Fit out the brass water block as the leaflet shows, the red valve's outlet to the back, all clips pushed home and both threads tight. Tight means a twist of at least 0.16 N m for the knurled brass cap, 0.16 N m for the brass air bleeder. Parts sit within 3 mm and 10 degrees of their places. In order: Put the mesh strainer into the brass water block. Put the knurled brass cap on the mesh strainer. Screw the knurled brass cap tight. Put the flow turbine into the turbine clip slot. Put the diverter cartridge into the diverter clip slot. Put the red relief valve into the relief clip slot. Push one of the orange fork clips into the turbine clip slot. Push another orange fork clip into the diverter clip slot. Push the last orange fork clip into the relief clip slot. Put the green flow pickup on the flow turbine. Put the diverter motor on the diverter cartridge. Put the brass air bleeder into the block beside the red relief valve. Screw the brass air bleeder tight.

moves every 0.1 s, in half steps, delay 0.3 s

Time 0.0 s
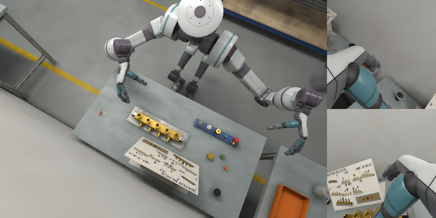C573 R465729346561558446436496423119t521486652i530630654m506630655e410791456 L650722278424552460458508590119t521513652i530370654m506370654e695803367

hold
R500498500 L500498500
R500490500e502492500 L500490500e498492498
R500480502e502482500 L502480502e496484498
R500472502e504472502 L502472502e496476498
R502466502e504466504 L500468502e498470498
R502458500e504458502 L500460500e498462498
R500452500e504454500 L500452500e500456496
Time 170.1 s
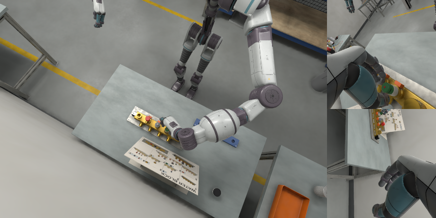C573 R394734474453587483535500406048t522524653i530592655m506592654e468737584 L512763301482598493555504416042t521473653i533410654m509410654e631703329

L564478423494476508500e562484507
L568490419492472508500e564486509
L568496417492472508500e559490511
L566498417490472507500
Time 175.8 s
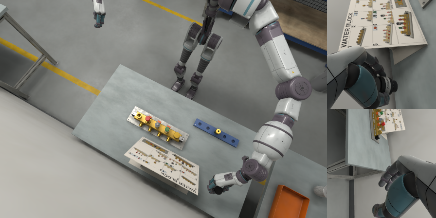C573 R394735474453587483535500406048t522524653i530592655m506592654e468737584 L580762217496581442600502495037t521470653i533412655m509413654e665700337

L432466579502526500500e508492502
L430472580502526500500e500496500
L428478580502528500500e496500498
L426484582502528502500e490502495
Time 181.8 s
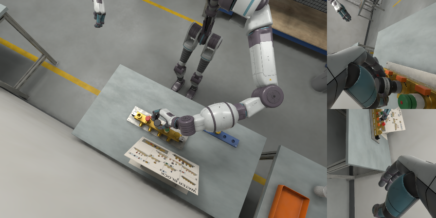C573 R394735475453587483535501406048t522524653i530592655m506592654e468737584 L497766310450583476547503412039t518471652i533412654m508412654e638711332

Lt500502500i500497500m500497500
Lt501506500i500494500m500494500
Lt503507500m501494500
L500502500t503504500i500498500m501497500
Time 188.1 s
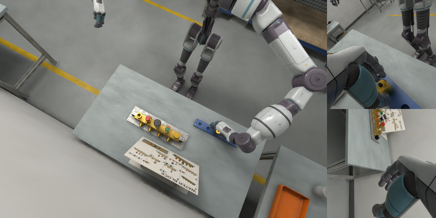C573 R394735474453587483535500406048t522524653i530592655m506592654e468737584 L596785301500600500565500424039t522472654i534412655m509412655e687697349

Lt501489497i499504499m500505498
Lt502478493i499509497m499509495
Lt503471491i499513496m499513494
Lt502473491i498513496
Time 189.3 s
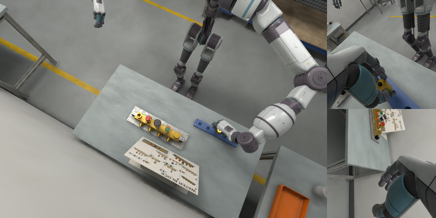C573 R394735474453587483535500406048t522524653i530592655m506592654e468737584 L596776301500600500566500425024t522464653i534419654m509419654e689694349

L429428514502480500500e485490487
L413444515502476500500
L405458519500472500500
L399478521500470500500
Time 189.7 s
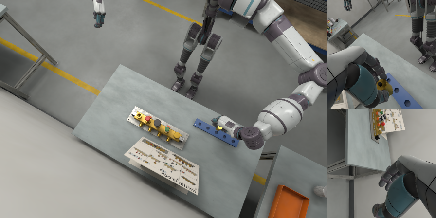C573 R394735474453587483535500406048t522524653i530592655m506592654e468737584 L588755303500600500572499430024t522464653i534419654m509419654e690688349

L395488520500470502500
L395496520500470502500e459506476
L395498520500468502500e457504476
L395500522498468502500e451508475
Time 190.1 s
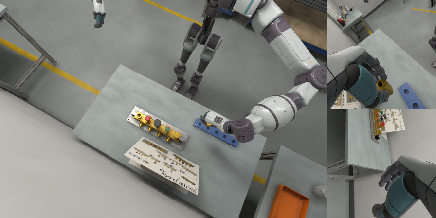C573 R394735474453587483535501406048t522524653i530592655m506592654e468737584 L569746306502600500584499446024t522464653i534419654m509419654e683689344

L395500522498470502500e447510475
L395502522498470504500e441508475
L393502522500468504500e437508475
L393500522500468502500e431506474
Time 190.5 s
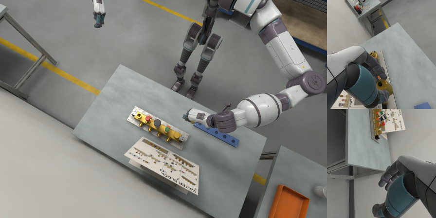C573 R394735474453587483535501406048t522524653i530592655m506592654e468737584 L546745311502600501594499467024t522464653i534419654m509419654e672690338

L395502522498470502500e425506474
L395500520498470502500e421506476
L395502522498470502500e415506479
L393500522498468502500
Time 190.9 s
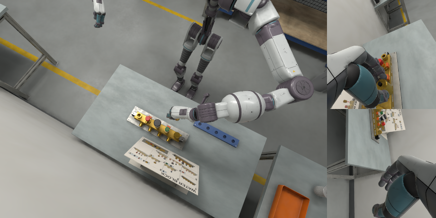C573 R394735474453587483535501406048t522524653i530592655m506592654e468737584 L523745316501600502599499489024t522464653i534419654m509419654e658692332

L393500520498468502500
L395510522498470500500
L395514522498470500500
L397524521498470502500e398516501
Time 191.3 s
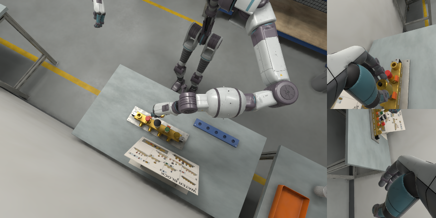C573 R394734474453587483535501406048t522524653i530592655m506592654e467737584 L500745320501600501599499512024t522464653i534419654m509419654e639693328

L405538519496472502500e402520505
L425552516496478500500e419528510
L447562511498484500500e441536513
L470558504498490502500e469532512
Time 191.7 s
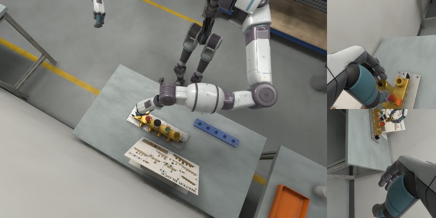C573 R394735474453587483535501406048t522524653i530592655m506592654e468737584 L478748324501600502594499534024t522464653i534419654m509419654e617696326

L490548501
L500530500
hold
hold
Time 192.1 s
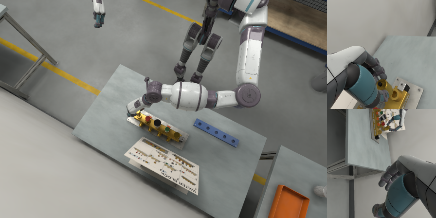C573 R394735474453587483535501406048t522524653i530592655m506592654e468737584 L465759327501600501589499546024t522464653i534419654m509419654e603702329

hold
hold
hold
L502502500
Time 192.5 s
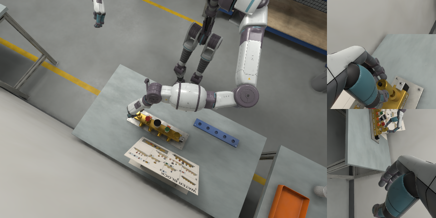C573 R394734474453587483535500406048t522524653i530592655m506592654e468737584 L465763327500600500589500546024t522464653i534419654m509419654e603704329

L502506498
L500510498
L500510500
L500510500
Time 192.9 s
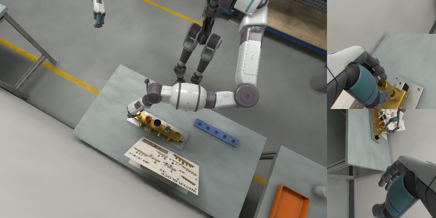C573 R394735474453587483535500406048t522524653i530592655m506592654e468737584 L465763327500600500589500546024t522464653i534419654m509419654e603704329

L500510500
L500510500
L500508500
L500508500
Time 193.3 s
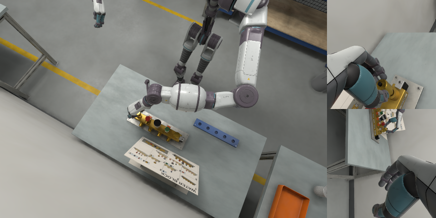C573 R394735474453587483535500406048t522524653i530592655m506592654e468737584 L465766327500600500589500546024t522464653i534419654m509419654e603705330

L500510500
L502510500
L500498500
hold
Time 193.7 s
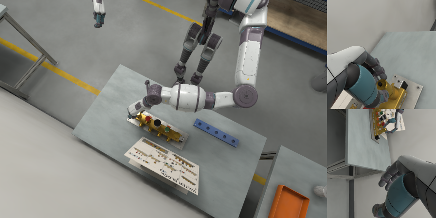C573 R394735474453587483535500406048t522524653i530592655m506592654e468737584 L465768327500600500589500546024t522464653i534420654m509420654e603706330

hold
hold
hold
hold
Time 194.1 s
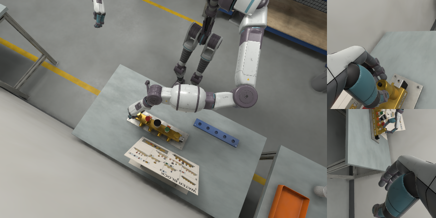C573 R394735474453587483535501406048t522524653i530592655m506592654e468737584 L465768327500600500589500546024t521464653i534420654m509420654e604707330

L498500500500528500500e502474492
L498500500500556498500
L498500500500568500500e498462492
L498500500502568500500e490454491
L498500500502564500500e482468495
L498500500502560500500
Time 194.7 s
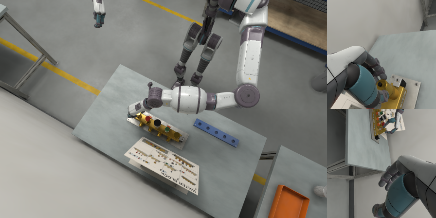C573 R394734474453587483535500406048t522524653i530592655m506592654e468737584 L465768327501600500596499528024t522464653i534420654m509420654e604703329

L498500500502562500500
L498500498502568500500
L496500500500574500500e437520519
L496500500500580498500
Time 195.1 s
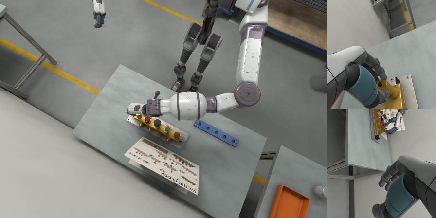C573 R394735474453587483535501406048t522524653i530592655m506592654e468737584 L465768326500600500598500480024t522464653i534420654m509420654e601698328

L496500500500588498500
L496500500500596498500e376492540
L496502500500602498500
L494502502498606498500
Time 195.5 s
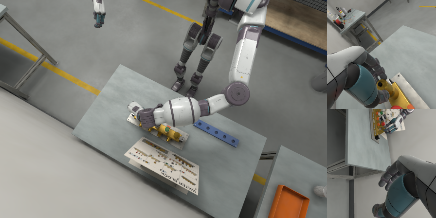C573 R394734474453587483535501406048t522524653i530592655m506592654e468737584 L465768326500600500574500432024t522464653i534420654m509420654e589702332

L494502502498608496500e348466578
L496502504498608496500
L496502504496608496500
L498500504496592496500
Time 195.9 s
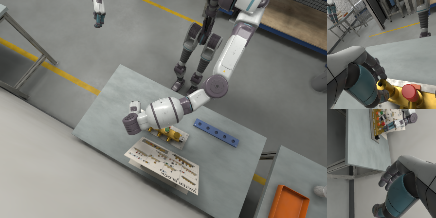C573 R394735474453587483535501406048t522524653i530592655m506592654e468737584 L465768325498600501509501400024t523464653i534419654m509420654e563700342

L498500502496550496500
hold
L500500502498502498500
Lt499474492i498514496
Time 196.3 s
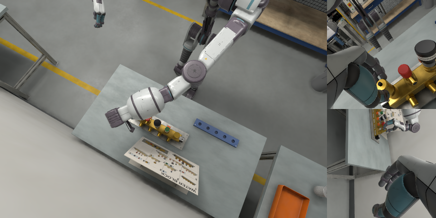C573 R394735474453587483535501406048t522524653i530592655m506592654e467737584 L464768326499600501438500422024t523464653i534419654m509420654e540695356

L500502502t499484496i498509498m500508498
L500502502498496500500t500497500i500501500m500501500
L500502502500494500500t501500500i500499500m500499500e500496502
L500502500500494500500t500500499
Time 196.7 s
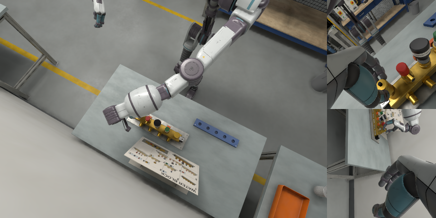C573 R394734474453587483535501406048t522524653i530592655m506592654e468737584 L464768326500600501433500426024t523464653i534419654m509420654e538695358

L500502500500478500500t500500499i500499500m500499500
L500504500500440500500i500499500m500499500
L502502498500408500500t500503500i500496500m500496500
L504500496500394500500t499505500i499494500m500494500e616524418
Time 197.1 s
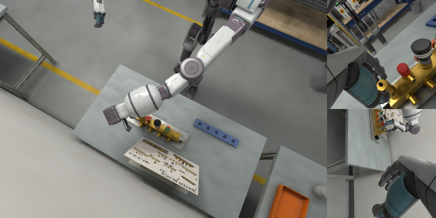C573 R394734474453587483535500406048t522524653i530592655m506592654e468737584 L464768326500600500435500424028t524466653i535417654m509418655e538694358

L506498496502392502500t499506500
L504496498502394504500t499503500i499498500e646526426
L502496500502394504500i500501500
L502496500502398504500t499499500e635514451
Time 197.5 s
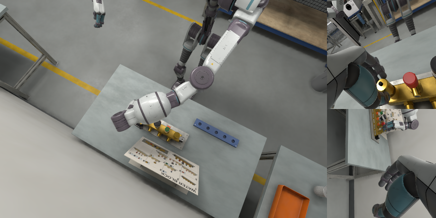C573 R394735474453587483535500406048t522524653i530592655m506592654e468737584 L464769326502600498488499401035t523469653i535414654m509415654e553698347

L502498500502404504500e620498458
L502498500502414506500e600478467
L502500502502422506500e578450472
L500496502500430506500e551416475
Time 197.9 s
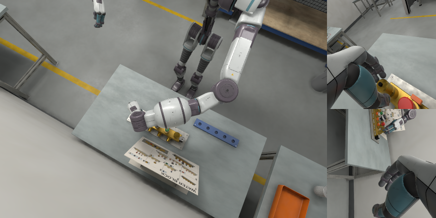C573 R394735474453587483535500406048t522524653i530592655m506592654e468737584 L465768326503600499561497421040t522472653i534412654m509412654e581702334

L500498502500440504500e529412482
L500502504500448502500e515428489
L500500500500452502500e502430494
L502500500500452502500
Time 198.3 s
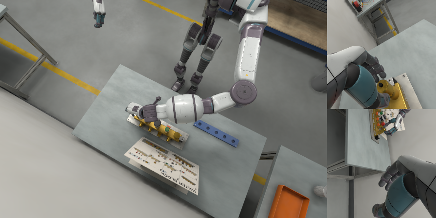C573 R394734474453587483535500406048t522524653i530592655m506592654e468737584 L465768326501600500595499469039t521472653i534413654m509412654e597690328

L502498500500452502500
L502500502500452500500
L500500500498450500500e490490501
L498498498498450500500
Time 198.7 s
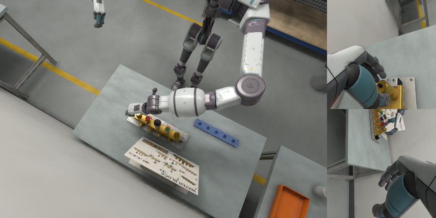C573 R394735474453587483535500406048t522524653i530592655m506592654e468737584 L465768326501600500600499506039t521472653i534413654m509412654e598676326

L498500500498440500500
L500502502498426498500e468516506
L498500502498416498500
L498500500498406498500e431516518
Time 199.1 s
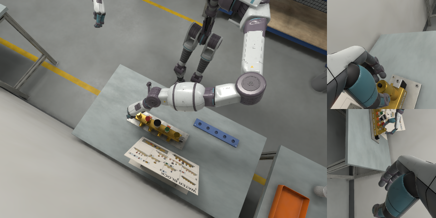C573 R394735474453587483535500406048t522524653i530592655m506592654e468737584 L465768326500600501591500542039t521472653i534413654m509412654e596673326

L498502502498398498500
L498500502496394498500e402520535
L498502502498394496500
L498498502498394494500e400530545
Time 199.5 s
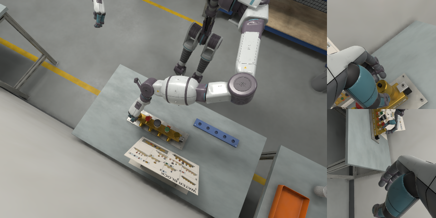C573 R394735474453587483535501406048t522524653i530592655m506592654e468737584 L465768326500600502550499586039t521472653i534413654m509412654e587678329

L500502504500404494500
L500500504498442494500
L502498500498480496500
hold
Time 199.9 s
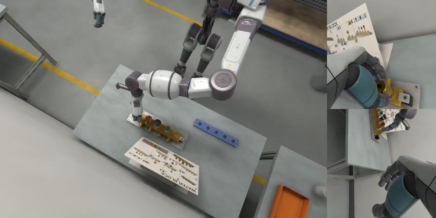C573 R394735474453587483535501406048t522524653i530592655m506592654e468737584 L465768326498600501475499597039t521472653i534413654m509412654e568684336

L504502500
hold
Lt500501500
L498500500500502498500t500497500i500504500m500504500
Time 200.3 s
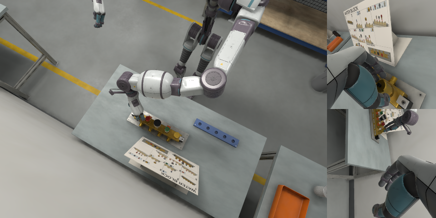C573 R394735474453587483535500406048t522524653i530592655m506592654e468737584 L465768326500600500451500587039t521472653i534413654m509412654e562687339

L500500498500504500500t500494500i500507500m500507500
L502498498500506500500t500490500i500510500m500510500
L502500500500508500500t500491500i500505500m500505500
L500500500500532500500t500501500i499500500m500501500e525480485
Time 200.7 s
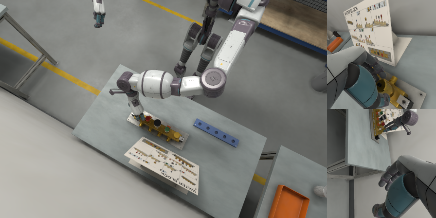C573 R394735474453587483535500406048t522524653i530592655m506592654e468737584 L465768326501600500451500587038t521472653i534413655m509413654e561687340

L500502500500572500500t500490497i499504498m499505497
L502500500500598502500t501480494i498509497m499511495e584464460
L504500500502606502500t502473491i498512496m499514494
L504500498502606502500t501474492m500513495e600472463
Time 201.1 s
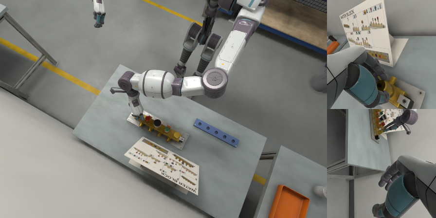C573 R394735474453587483535500406048t522524653i530592655m506592654e468737584 L465768326501600500462500592027t522467654i534420655m509418655e564685338

L504500498502606502500t500473492i499512497m500514495
L502498498502600502500e583482474
L502498496502590502500e565480483
L502500496502580502500t499474491i498512496e541466490
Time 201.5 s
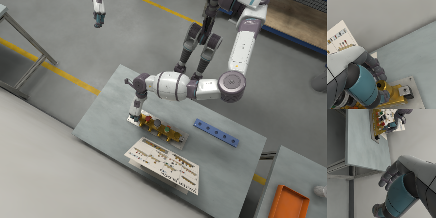C573 R394735474453587483535500406048t522524653i530592655m506592654e468737584 L465769326501600500535500594024t524465653i533422654m509420654e581678330

L502500496502566502500
L500500496504554502500e514478499
L500500496504548502500
L500500496502548502500
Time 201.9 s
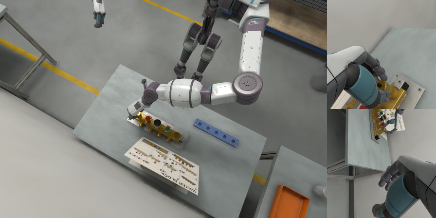C573 R394734474453587483535500406048t522524653i530592655m506592654e468737584 L465769327502600499586499551024t524465653i534422654m509420654e594673327

L500500494502548500500
L498500494502546500500
L498500496500546500500e512574499
L498498496500546502500t497473492m499513495e512596503
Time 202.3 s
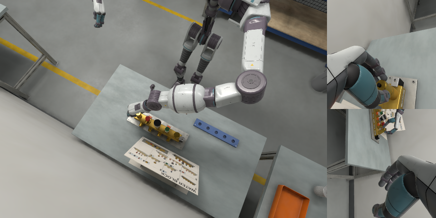C573 R394735474453587483535500406048t522524653i530592655m506592654e468737584 L465769327501600500599499515024t524465653i534422654m509420654e596670327

L498498494502548500500e502598508
L498498496502558500500e479600517
L498500494502570500500e457586524
L496500494502576500500
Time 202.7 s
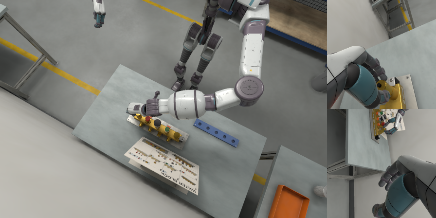C573 R394735474453587483535500406048t522524653i530592655m506592654e468737584 L465769327500600499598499480024t524466653i534422654m509420654e598684327

L496502496500584500500t497475491
L496502496500592498500
L494502498500600498500e365488549
L494502498500604498500
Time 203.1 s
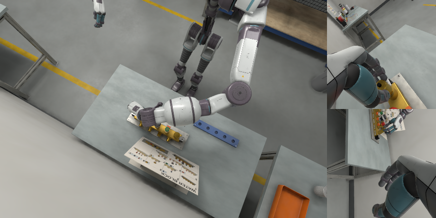C573 R394734474453587483535500406048t522524653i530592655m506592654e468737584 L465768327500600500577500436023t524465653i534422654m509420655e591700331

L494500500500606498500
L494500500498608496500
L494500502496608496500e369468585
L496500504496602498500
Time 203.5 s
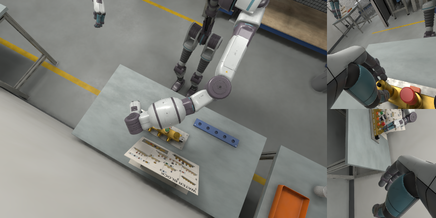C573 R394734474453587483535501406048t522524653i530592655m506592654e468737584 L465768326499600500515500401023t523464653i534422654m509419655e566700340

L496500504498566498500
L496500504498526496500t496475491
hold
hold
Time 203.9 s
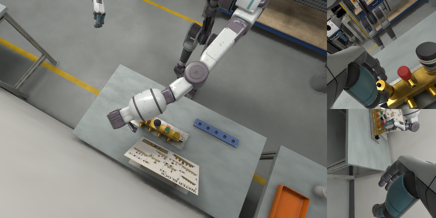C573 R394735474453587483535501406048t522524653i530592655m506592654e467737584 L465768325499600501442500419023t523465653i534422654m509419655e542695355

L500500500500500500500
hold
L498500502
hold
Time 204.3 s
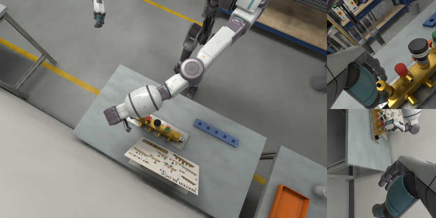C573 R394735474453587483535501406048t522524653i530592655m506592654e468737584 L465768325500600501433501426023t522465653i534422654m509419655e538694358

Lt499477493i498509497m500514495
L496500504500498500500t499489498i499504499m500506498
L496500506498496500500t500501500i500499500m499500500
L496500506498494500500m500499500
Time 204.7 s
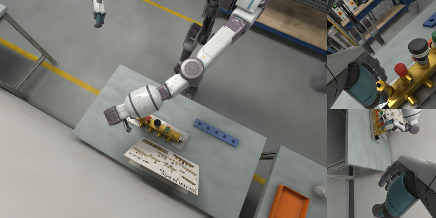C573 R394735474453587483535500406048t522524653i530592655m506592654e468737584 L465768325500600501433501426023t521465652i534423654m509419655e538694358

L496500504500492500500
L496500504500464500500t499500500i500499500m500499500
L498502502500424500500t499501500i500499500m500498500
L500502498500400500500t500505500i499495500m500494500e598522427
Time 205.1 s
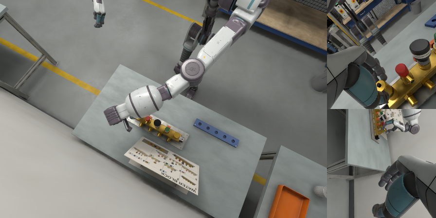C573 R394735474453587483535501406048t522524653i530592655m506592654e468737584 L465768325500600500435500424028t521467653i534421654m508417655e539694357

L502500496502394502500t501506500i499493500
L504498498502392502500t501504500i499493500m500497500e640526421
L504496498502392504500t501500500i500497500
L502494500502396504500t500499500
